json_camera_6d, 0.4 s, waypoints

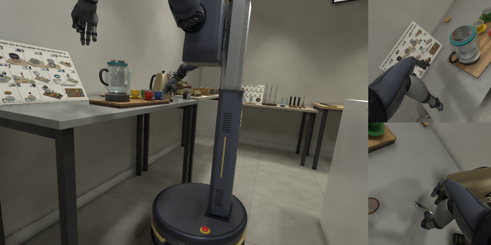R -98 -197 1484, 1 94 35, -91 -13 39, 25, tips 16 19 107, 16 74 108, 6 43 74, -10 40 66, -21 39 59. L -363 -316 777, -6 98 19, 65 19 -74, 96, tips 15 12 123, 24 -106 124, 7 -106 126, -10 -40 66, -21 -39 60. Base. Camera 931, 7 -98 -19
{"right": {"position": [-0.098, -0.197, 1.484], "rotation": [-0.409, 0.324, -0.853, -0.912, -0.135, 0.387], "gripper": 0.025, "thumb": [0.016, 0.019, 0.107], "index": [0.016, 0.074, 0.108], "middle": [0.006, 0.043, 0.074], "ring": [-0.010, 0.040, 0.066], "little": [-0.021, 0.039, 0.059]}, "left": {"position": [-0.363, -0.316, 0.777], "rotation": [0.761, -0.077, 0.644, 0.645, 0.186, -0.741], "gripper": 0.096, "thumb": [0.015, 0.012, 0.123], "index": [0.024, -0.106, 0.124], "middle": [0.007, -0.106, 0.126], "ring": [-0.010, -0.040, 0.066], "little": [-0.021, -0.039, 0.060]}, "base": [0.000, 0.000, 0.000]}

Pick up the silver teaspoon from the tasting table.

{"right": {"position": [-0.100, -0.167, 1.490], "rotation": [-0.408, 0.324, -0.854, -0.913, -0.135, 0.386], "gripper": 0.017, "thumb": [0.016, 0.023, 0.107], "index": [0.017, 0.068, 0.108], "middle": [0.006, 0.043, 0.074], "ring": [-0.010, 0.040, 0.066], "little": [-0.022, 0.039, 0.059]}, "left": {"position": [-0.363, -0.317, 0.777], "rotation": [0.761, -0.077, 0.644, 0.645, 0.186, -0.741], "gripper": 0.096, "thumb": [0.014, 0.012, 0.123], "index": [0.024, -0.106, 0.124], "middle": [0.007, -0.106, 0.126], "ring": [-0.010, -0.040, 0.066], "little": [-0.021, -0.039, 0.060]}, "base": [0.000, 0.000, 0.000]}
